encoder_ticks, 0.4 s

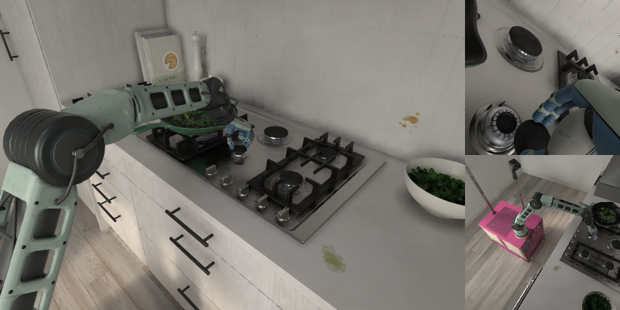R joints -23 30 -10 72 -21 49 44, 1018 96 77, 0 0 -100, 94 -34 0, 34, tips 12 16 104, 20 60 106, 6 65 106, -8 36 47, -18 35 43. Camera 420 -465 540, 61 60 -52, 70 -71 0
1791,2386,1933,2865,1815,2608,2554,34,12,16,104,20,60,106,6,65,106,-8,36,47,-18,35,43

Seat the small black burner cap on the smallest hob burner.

1786,2398,1930,2852,1811,2605,2563,19,13,29,102,19,54,104,5,58,104,-8,36,47,-18,35,43
